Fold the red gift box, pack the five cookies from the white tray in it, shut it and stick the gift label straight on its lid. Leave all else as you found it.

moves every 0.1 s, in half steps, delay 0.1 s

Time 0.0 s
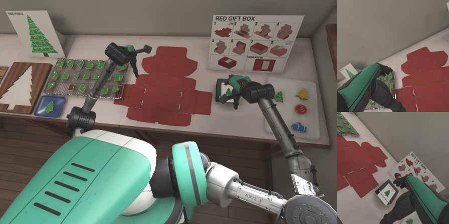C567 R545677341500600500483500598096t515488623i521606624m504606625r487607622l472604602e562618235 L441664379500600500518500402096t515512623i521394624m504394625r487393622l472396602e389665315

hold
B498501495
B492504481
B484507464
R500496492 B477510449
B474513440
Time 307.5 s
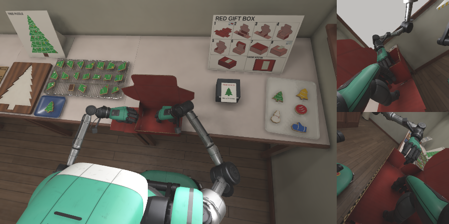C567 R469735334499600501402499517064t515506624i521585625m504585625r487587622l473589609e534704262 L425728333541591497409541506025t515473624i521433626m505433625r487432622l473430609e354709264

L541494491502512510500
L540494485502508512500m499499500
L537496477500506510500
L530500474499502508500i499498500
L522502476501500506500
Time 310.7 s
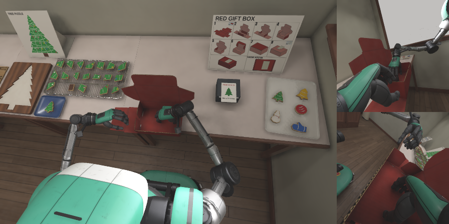C567 R469735334499600501402499517064t515506624i521585625m504585625r487587622l473589609e534704262 L415713322567571478429552454029t515475624i521430625m504431625r487430622l473428609e348710244

L473514486477480486500
L473514486479480485500
L476514488479480485500
L478514488477480484500
L480514487477480484500
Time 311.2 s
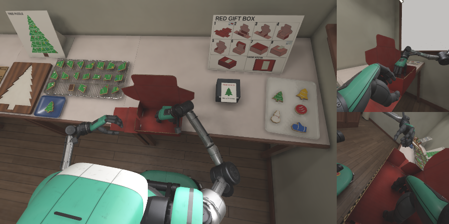C567 R469735334499600501402499517064t515506624i521585625m504585625r487587622l473589609e534704262 L408715318580556480447550431029t515475624i521430625m504431625r487430622l473428609e351711230

L481516487479480485500
L483516487479480485500
L484516489477480484500
L484516489477478484500
L484518489477478486500
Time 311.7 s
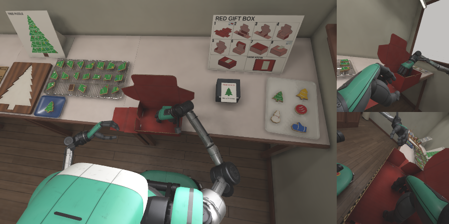C567 R469735334499600501402499517064t515506624i521585625m504585625r487587622l473589609e534704262 L403718314591540486469540414029t515475624i521430625m504431625r487430622l473428609e356711217

L482520489477480486500
L482522491479480483500
L484524491479480483500
L486526490477480484500
L488528490477480486500
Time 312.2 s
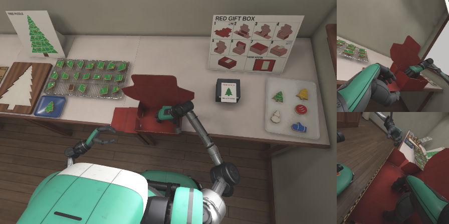C567 R469735334499600501402499517064t515506624i521585625m504585625r487587622l473589609e534704262 L399723311597525498492524403029t515475624i521430625m504431625r487430622l473428609e362710207

L490532492479478485500
L493534493479478485500
L497538494477480484500e516488473
L499542496477480484500e500484478
L501552504479480485500e490486488
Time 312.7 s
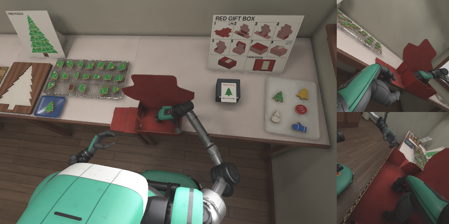C567 R469735334499600501402499517064t515506624i521585625m504585625r487587622l473589609e534704262 L397731309598511513513504401029t515475624i521430625m504431625r487430622l473428609e367707199

L504558511480480487500e496498499
L505554515484484489500
L504542513488490492500
L502522510493494497500
hold
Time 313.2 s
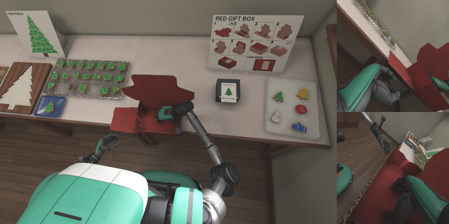C567 R469735334499600501402499517064t515506624i521585625m504585625r487587622l473589609e534704262 L397744312597504526526488404029t515475624i521430625m504431625r487430622l473428609e368708200

hold
hold
L502500514
L504498524
L506496533498500502500
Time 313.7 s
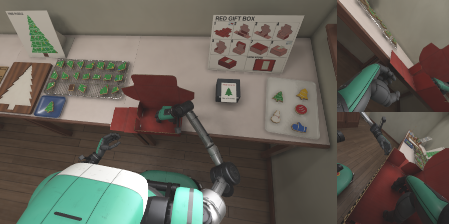C567 R469735334499600501402499517064t515506624i521585625m504585625r487587622l473589609e534704262 L398744314596504526527487404029t515475624i521430625m504431625r487430622l473428609e368709201

L505490540
L506474533
L507458519e472490503
L506450511502502502500
L506446511507504503500m501497500
